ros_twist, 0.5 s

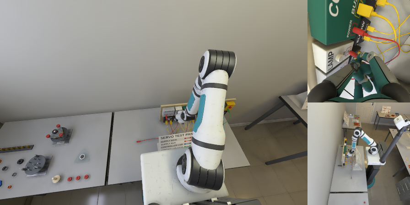R 482 -109 980, 43 -1 -90, -71 61 -35, 18, tips 0 33 88, 6 -2 143, -8 -8 125, -5 5 144, 19 3 102. Base. Camera 14 175 1875, 59 -9 -80, -14 -99 0

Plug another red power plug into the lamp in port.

twist: {linear: {x: 0.000, y: 0.001, z: -0.004}, angular: {x: 0.00, y: -0.12, z: -0.03}}
gripper: {position: 0.026}
thumb: {thumb_x: 0.000, thumb_y: 0.000, thumb_z: 0.000}
index: {index_x: 0.000, index_y: 0.000, index_z: 0.000}
middle: {middle_x: 0.000, middle_y: 0.000, middle_z: 0.000}
ring: {ring_x: 0.000, ring_y: 0.000, ring_z: 0.000}
little: {little_x: 0.000, little_y: 0.000, little_z: 0.000}
cmd_vel: {linear: {x: 0.000, y: 0.000}, angular: {z: 0.000}}
